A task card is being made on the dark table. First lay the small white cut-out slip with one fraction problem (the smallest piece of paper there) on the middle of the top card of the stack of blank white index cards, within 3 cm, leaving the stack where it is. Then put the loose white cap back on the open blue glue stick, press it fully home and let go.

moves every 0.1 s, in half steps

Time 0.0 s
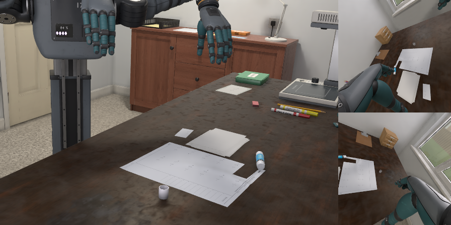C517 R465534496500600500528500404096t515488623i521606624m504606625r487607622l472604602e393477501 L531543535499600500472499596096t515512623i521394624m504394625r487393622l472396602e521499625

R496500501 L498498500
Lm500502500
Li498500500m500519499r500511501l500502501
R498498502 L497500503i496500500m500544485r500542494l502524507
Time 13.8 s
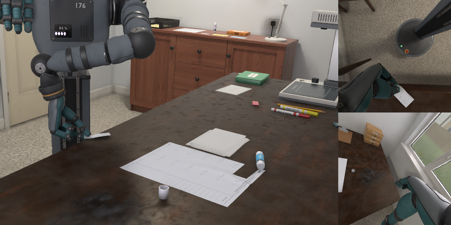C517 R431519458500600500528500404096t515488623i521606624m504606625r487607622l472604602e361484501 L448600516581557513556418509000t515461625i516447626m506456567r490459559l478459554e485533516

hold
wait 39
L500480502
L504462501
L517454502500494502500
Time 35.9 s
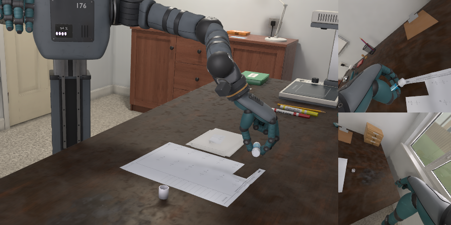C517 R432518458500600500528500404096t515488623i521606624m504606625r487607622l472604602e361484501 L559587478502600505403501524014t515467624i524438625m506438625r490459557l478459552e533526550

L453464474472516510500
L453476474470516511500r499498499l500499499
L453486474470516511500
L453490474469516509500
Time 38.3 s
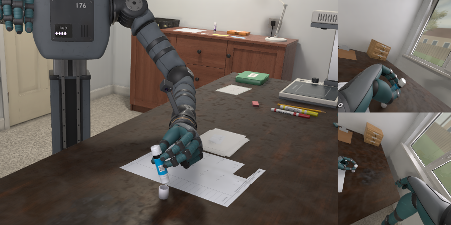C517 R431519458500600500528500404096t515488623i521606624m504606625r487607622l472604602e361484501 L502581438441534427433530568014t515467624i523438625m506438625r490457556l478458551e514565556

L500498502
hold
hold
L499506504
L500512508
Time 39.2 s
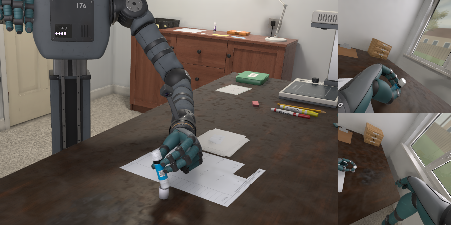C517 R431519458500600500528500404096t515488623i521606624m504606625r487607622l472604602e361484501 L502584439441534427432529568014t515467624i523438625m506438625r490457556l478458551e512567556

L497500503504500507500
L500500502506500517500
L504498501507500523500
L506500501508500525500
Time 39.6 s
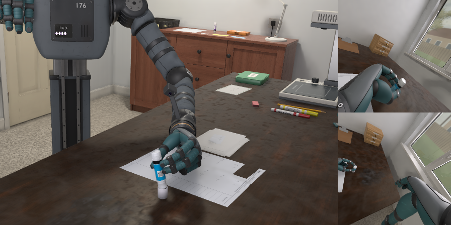C517 R431519458500600500528500404096t515488623i521606624m504606625r487607622l472604602e361484501 L502584439437530428430519569014t515467624i523438625m506438625r490457556l478458551e514565556

L508500498508500525500
L506504499507500523500
L506504501504500520500
L504504501503500516500
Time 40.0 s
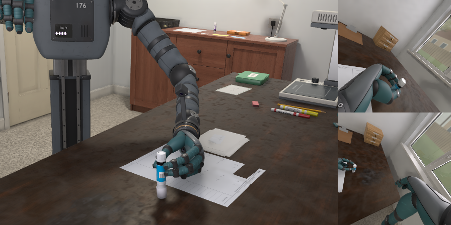C517 R432519458500600500528500404096t515488623i521606624m504606625r487607622l472604602e361484501 L504585439433521429428503569014t515467624i523438625m506438625r490457556l478458551e516563554

L502502502
L498502502500500502500
L498502502
hold
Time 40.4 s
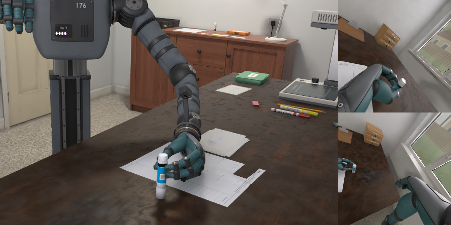C517 R432519458500600500528500404096t515488623i521606624m504606625r487607622l472604602e361484501 L504586439432519429428499569014t515467624i523438625m506438625r490457556l478458551e516563554

hold
hold
L498502502
L498506502502500500500
L498508502
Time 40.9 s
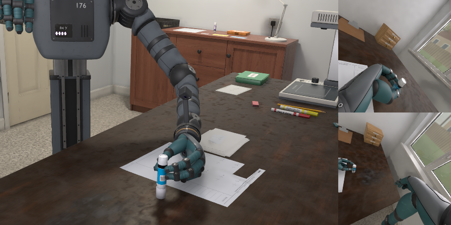C517 R431519458500600500528500404096t515488623i521606624m504606625r487607622l472604602e361484501 L504587439432520429428499569014t515467624i523438625m506438625r490457556l478458551e516563554

L498506502
L498506502
L498506502
L498506502t502475490i498514495m499510496
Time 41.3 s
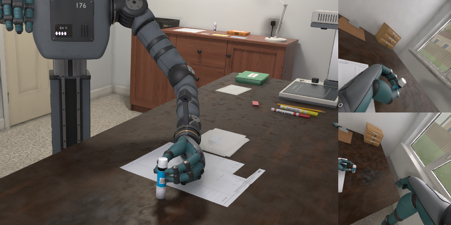C517 R431518458500600500528500404096t515488623i521606624m504606625r487607622l472604602e361484501 L504588439432520429428499569014t515467624i523438625m506438625r490457556l478458551e515563554

L498506502
hold
hold
L498502502
L498496502
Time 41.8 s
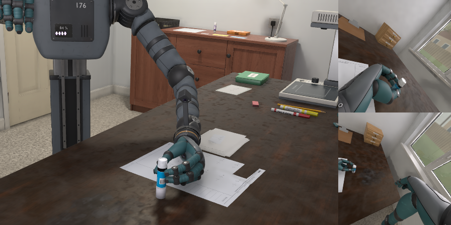C517 R431519458500600500528500404096t515488623i521606624m504606625r487607622l472604602e361484501 L504588439432520429428499569014t515467624i523438625m506438625r490457556l478458551e515564553

L498490502
L498482502
L498478502
L498478502
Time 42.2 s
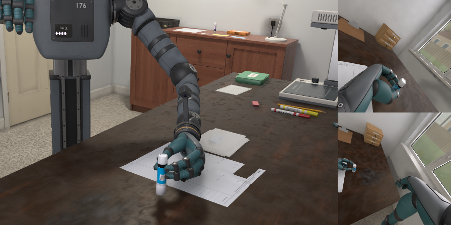C517 R432519458500600500528500404096t515488623i521606624m504606625r487607622l472604602e361484501 L504585438432520429428499569014t514467624i523438625m506438625r490457556l478458551e517562554

L500482502
L498488502
L498494502
L498496502
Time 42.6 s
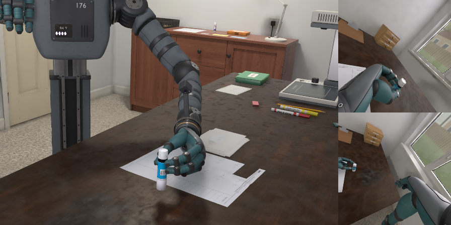C517 R432519458500600500528500404096t515488623i521606624m504606625r487607622l472604602e361484501 L504583439432520429428499569014t514467624i523438625m506438625r490457556l478458551e518561554

hold
hold
L508492508505498497500
L518486516513496493500
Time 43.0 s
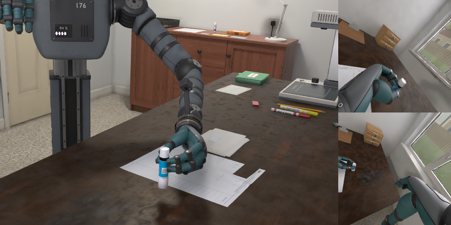C517 R431519458500600500528500404096t515488623i521606624m504606625r487607622l472604602e361484501 L505582439433524429427498568014t514467624i523438625m506438625r490457556l478458551e520559555

L526482523520494489500
L533482529526492486500
L540486532529490485500
L542492534529490485500
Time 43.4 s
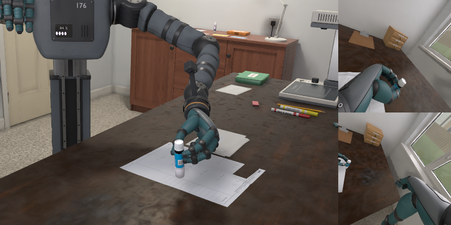C517 R432519458500600500528500404096t515488623i521606624m504606625r487607622l472604602e361484501 L514579445442544432422492562014t514467624i523438625m506438625r490457556l478458551e532541557

L543496536529492485500
L543502536531492485500e516432498
L540502534531490483500e510446498
L538504532531490483500
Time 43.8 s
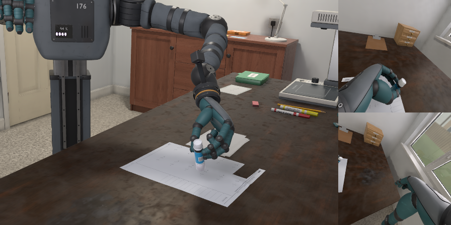C517 R432519458500600500528500404096t515488623i521606624m504606625r487607622l472604602e361485501 L523580452451562439417489555014t514467624i523438625m506438625r490457556l478458551e537526558

L540502532531492485500
L540502532529492485500
L540502532529490485500
L540502530531490485500
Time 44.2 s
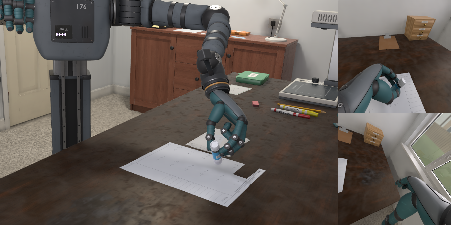C517 R432518458500600500528500404096t515488623i521606624m504606625r487607622l472604602e361485501 L534582461465582455411487544014t514467624i523438625m506438625r490457556l478458551e537519558

L540502530531492483500
L540504530529492483500
L538504531529490485500
L540502530529490485500
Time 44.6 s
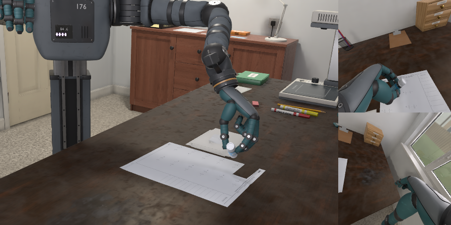C517 R432519458500600500528500404096t515488623i521606624m504606625r487607622l472604602e361485501 L544584468478594473407488535014t514467624i523438625m506438625r490457556l478458551e536516556

L541504530529490483500
L539504528531490483500e484490465
L540504530531490485500e482488467
L540506530529490483500
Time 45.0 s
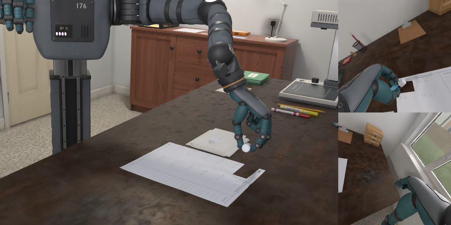C517 R432519458500600500528500404096t515488623i521606624m504606625r487607622l472604602e361484501 L554585475491599495404492526014t514467624i523438625m506438625r490457556l478458551e534513550

L537512529529492483500
L534518523528492486500
L527528521524492487500
L520532516520494487500
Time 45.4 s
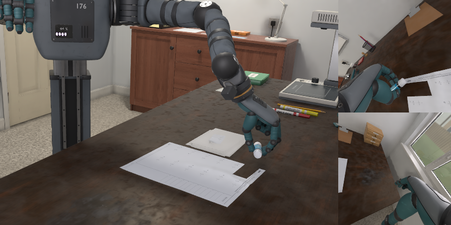C517 R432519458500600500528500404096t515488623i521606624m504606625r487607622l472604602e361485501 L562590481501599515402498519014t514467624i523438625m506438625r490457556l478458551e530516543

L513528511514494491500
L506522509511496493500
L501518506
L501514504
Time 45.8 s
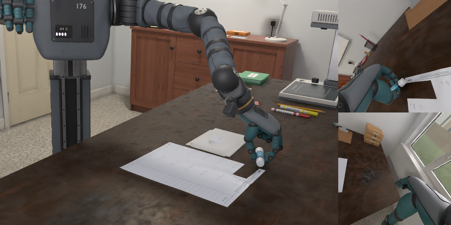C517 R432519458500600500528500404096t515488623i521606624m504606625r487607622l472604602e361485501 L564596482504598521401500516014t514467624i523438625m506438625r490457556l478458551e526520538

L498508502
hold
Lt504476491i499515494
hold
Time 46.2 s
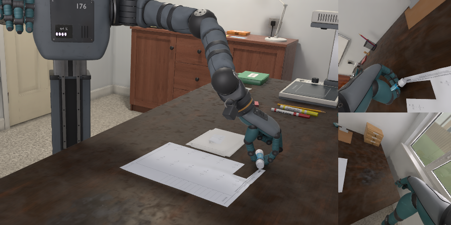C517 R432519458500600500528500404096t515488623i521606624m504606625r487607622l472604602e361485501 L564596482504598521401500517014t514467624i524439625m506438625r490457556l478458551e526521538

L498498502t503482494i499511496m500508497
Lt501493498i498503499m500503499
Lt500500499i499499500m500499500
Lt500501500i499498500m500498500
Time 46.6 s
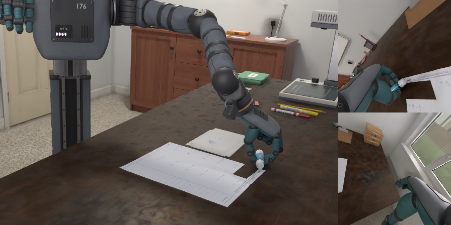C517 R432519458500600500528500404096t515488623i521606624m504606625r487607622l472604602e361485501 L564596482504598521401500517017t514469624i523437625m506437625r490457556l478458551e526521538

Lt500501500i500498500m500498500
Lt500501500i500497500m500498500
Lt500505500i500494500m500495500r500501501l500501501
Lt501507500i500493500m500493500r500501502l501503503
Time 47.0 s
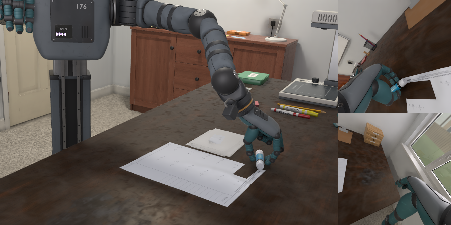C517 R432519458500600500528500404096t515488623i521606624m504606625r487607622l472604602e361485501 L564596482504598521401500517024t514472624i523433625m506433625r490458556l478458551e526521538

Lr500502506l501502505
Lt501504500r500501504l501501503
L497494503l500499504
L497478503r500502503l501501504
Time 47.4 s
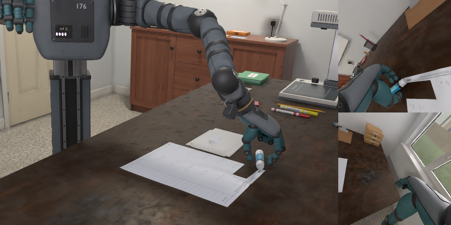C517 R432519458500600500528500404096t515488623i521606624m504606625r487607622l472604602e361485501 L564596482504598521401500517033t515477624i523429625m506429625r490459561l478460556e526521538

L497460505r500502503l501501504
L489450513i501500500r500501503
L479448523r500500502l500500501e515462519
L464444539
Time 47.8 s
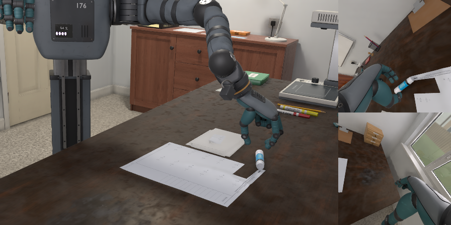C517 R432518458500600500528500404096t515488623i521606624m504606625r487607622l472604602e361484501 L561585486504598521401501517034t515477624i524429625m506429625r490461565l479461559e530514543

L454438549r500499501
L453438554r500499501
L454442549r500499501
L462454539
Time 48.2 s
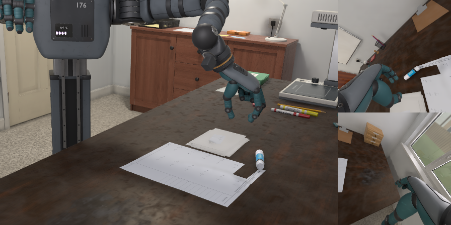C517 R432518458500600500528500404096t515488623i521606624m504606625r487607622l472604602e361484501 L551572496505598520401501517034t515477624i524429625m506429625r490460566l479461559e535506555

L474468528
L485484516
L493494506
hold
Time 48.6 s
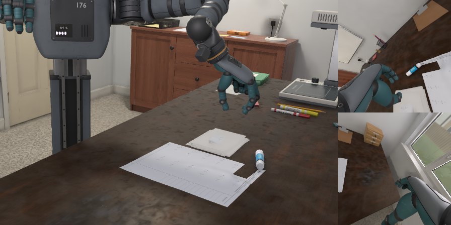C517 R432519458500600500528500404096t515488623i521606624m504606625r487607622l472604602e361484501 L548569499504598521401501517034t515477624i524429625m506429625r490460566l479461559e536505558

hold
hold
hold
hold
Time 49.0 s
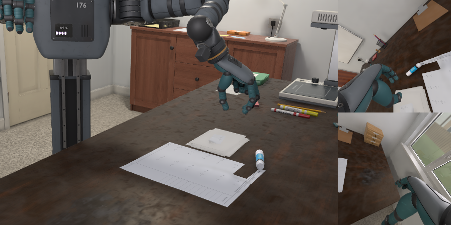C517 R432519458500600500528500404096t515488623i521606624m504606625r487607622l472604602e361484501 L548569499504598521401500517034t515477624i524429625m506429625r490460566l479461559e536505558

hold
hold
hold
hold
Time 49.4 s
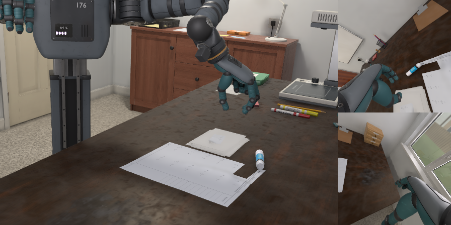C517 R432519458500600500528500404096t515488623i521606624m504606625r487607622l472604602e361484501 L548569499504598521401500517034t515477624i524429625m506429625r490460566l479461559e536505558

done
